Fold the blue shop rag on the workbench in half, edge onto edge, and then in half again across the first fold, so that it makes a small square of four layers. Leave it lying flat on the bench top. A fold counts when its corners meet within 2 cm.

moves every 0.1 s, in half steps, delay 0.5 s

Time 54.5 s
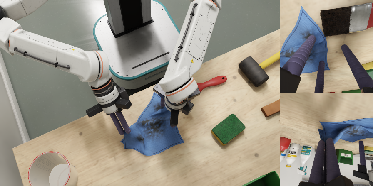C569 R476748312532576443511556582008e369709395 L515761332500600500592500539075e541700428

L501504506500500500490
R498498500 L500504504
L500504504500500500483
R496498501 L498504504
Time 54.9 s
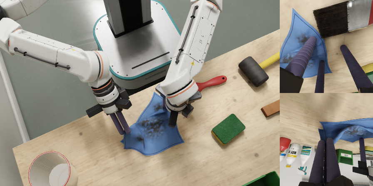C569 R476748312532576443511556582008e369709395 L516764332500600500595500530070e542701427

R496498500 L498504502500500498489
R496498500 L494504501
R496498500 L496504503500500500489
L494504503
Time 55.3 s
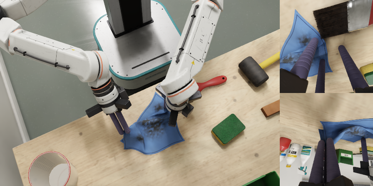C569 R475748312532576443511556582008e369709395 L516764332500600500595501530055e543701428

L496504503500500500490
L494504503
L496504503500500498490
L496504503500500498490
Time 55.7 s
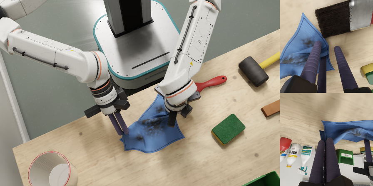C569 R474748312532576443511556582008e369709395 L515764332500600500595500530034e541702427

L496504503500500500495
L496504503500500500495
L496502503500500500495
hold
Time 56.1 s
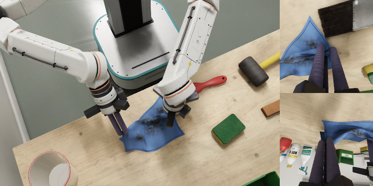C569 R474748312532576443511556582008e369709395 L513764331500600500595501530014e540702427

hold
hold
hold
hold
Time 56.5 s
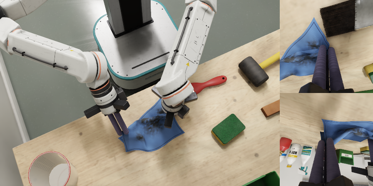C569 R474748312532576443511556582008e369709395 L513764331500600500596500530009e538703427

R500496502 L501492504496498498500
R498494502498502504500 L501482504490498497500
R496490501 L500470504483498494500e539458513
R496488501498504504500 L501462504477496491500e538448517
R494488499 L500460502473494489500e531444524
R492488497 L498460500469496486500e523444525
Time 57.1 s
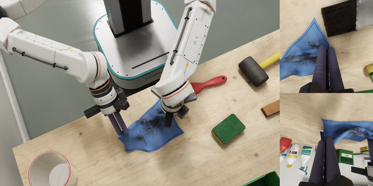C569 R474748312532576443511556582008e369709395 L512764331500600500595500530009e538703427

R491488495500502500500 L497460496467496486500
R491482495500504498500 L495458495465494488500
R491476493 L495452493465494488500
R489470489500502498500 L495446491467494488500
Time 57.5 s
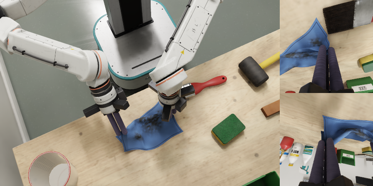C569 R473746311529576442512558581008e369708395 L512758331507599486595498532009e546693430

R490466483500502498500 L494446485469492490500e478468517
R491466475500502498500 L495448477473492493500
R496472467 L498458468480494496500
R501480460500502500500 L505472460486496496500
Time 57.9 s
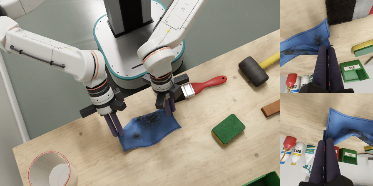C569 R471744309528576441514557581008e369708396 L511749329518591462593497537009e550679437

R505488462 L508486465
R507494475 L507494475496500500500
R503496488500500500490 L503496488
L502496500
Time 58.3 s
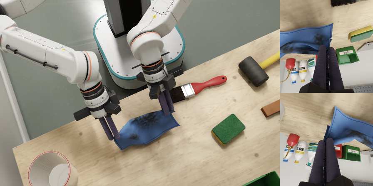C569 R469737304529576441515557581008e369706395 L510738325527579445591499542009e545670442

hold
R501496504
L502498502
hold
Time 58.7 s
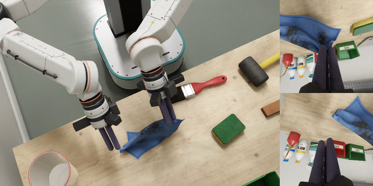C569 R469735297528576442516556581008e374704393 L511736317528576442590500544009e541672440

hold
hold
hold
hold
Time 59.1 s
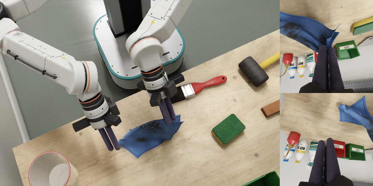C569 R469735297528576442516556581008e374704392 L511735317528576441590500543009e541673440

hold
L500496500
hold
hold
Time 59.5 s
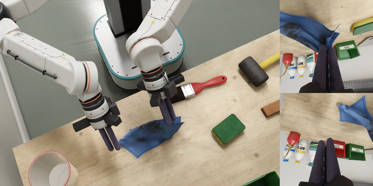C569 R469735297528576442516556581008e374704392 L511735317528576441590500543009e541673440

L501498504
hold
hold
hold
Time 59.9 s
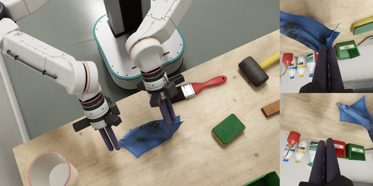C569 R469735297528576442516556581008e374704392 L511735316528576442590500543009e541673440

hold
hold
hold
hold
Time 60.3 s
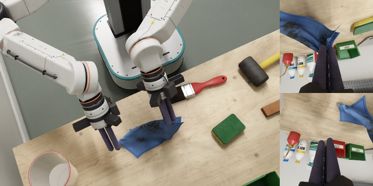C569 R469735297528576442516556581008e374704392 L511735317528576441590500543009e541673440

hold
hold
hold
hold
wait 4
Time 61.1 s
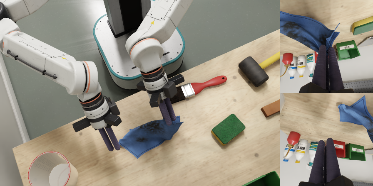C569 R469735297528576442516556581008e374704392 L511735317528576442590500543009e541673440

hold
hold
hold
hold
hold
